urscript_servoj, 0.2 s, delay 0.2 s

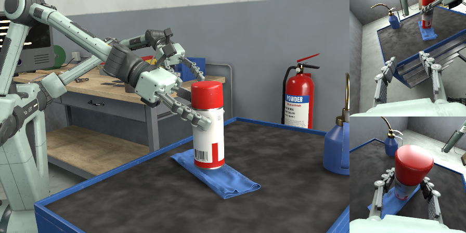R joints 158 -6 147 101 93 8 -79, 666 -486 125, 77 -43 -47, -49 -87 0, 64. L joints 118 25 -96 82 -57 39 -10, 656 -122 140, 38 -78 -50, -90 -44 0, 65. Torso joints 256. Camera 576 -1196 331, 3 96 -27, 100 -4 -6
servoj([2.7525, -0.0995, 2.5596, 1.7637, 1.6272, 0.1435, -1.3723]) # right
rq_move(115) # right
servoj([2.0518, 0.4299, -1.6835, 1.4295, -0.9963, 0.6810, -0.1761]) # left
rq_move(112) # left
set_torso([0.256])

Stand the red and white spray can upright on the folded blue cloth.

servoj([2.7147, -0.1331, 2.5260, 1.7794, 1.8031, 0.1851, -1.5087]) # right
rq_move(154) # right
